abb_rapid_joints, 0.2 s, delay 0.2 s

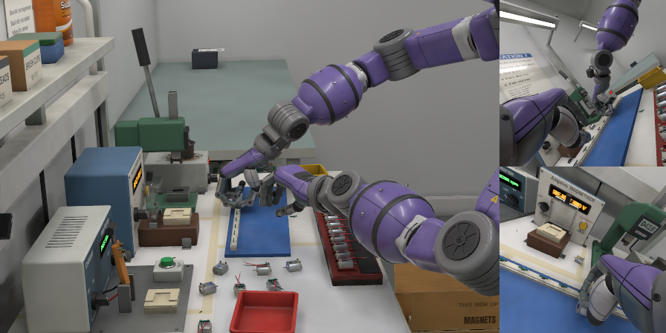R joints 96 55 -95 80 52 -32 55, 617 -304 16, 4 13 -99, 100 -9 3, 0, tips 18 40 107, 19 53 108, 7 43 75, -10 40 66. L joints 60 20 -64 98 -7 -21 42, 524 -134 84, 48 -48 -73, -47 57 -68, 10, tips 15 -34 124, 21 -59 126, 4 -59 125, -12 -60 122. Torso joints 404. Base. Camera 491 1248 570, 6 -96 -28, -100 -5 -3
T_ROB_R: MoveAbsJ [96.1,54.5,-94.6,79.6,52.1,-31.6,54.9], vmax, fine, tool0;
T_ROB_R: g_MoveTo 0.0;
T_ROB_R: Set_thumb [17.6,39.6,107.3];
T_ROB_R: Set_index [18.9,52.7,108.5];
T_ROB_R: Set_middle [6.6,43.0,74.5];
T_ROB_R: Set_ring [-9.9,40.3,65.8];
T_ROB_L: MoveAbsJ [60.4,20.2,-63.8,97.7,-7.1,-20.7,42.4], vmax, fine, tool0;
T_ROB_L: g_MoveTo 10.0;
T_ROB_L: Set_thumb [14.7,-34.2,124.3];
T_ROB_L: Set_index [21.1,-59.2,125.6];
T_ROB_L: Set_middle [4.1,-59.2,125.4];
T_ROB_L: Set_ring [-12.5,-60.1,121.8];
Set_torso [404.3];
Set_base [0.0,0.0,0.0];

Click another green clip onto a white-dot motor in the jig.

T_ROB_R: g_MoveTo 0.5;
T_ROB_R: Set_thumb [17.6,41.6,105.3];
T_ROB_R: Set_index [19.1,49.4,106.6];
T_ROB_R: Set_middle [6.6,43.0,71.5];
T_ROB_R: Set_ring [-9.9,40.3,62.8];
T_ROB_L: g_MoveTo 10.3;
T_ROB_L: Set_thumb [14.7,-34.0,124.4];
T_ROB_L: Set_index [21.0,-59.4,125.8];
T_ROB_L: Set_middle [4.1,-59.4,125.5];
Set_base [-0.1,0.0,0.0];
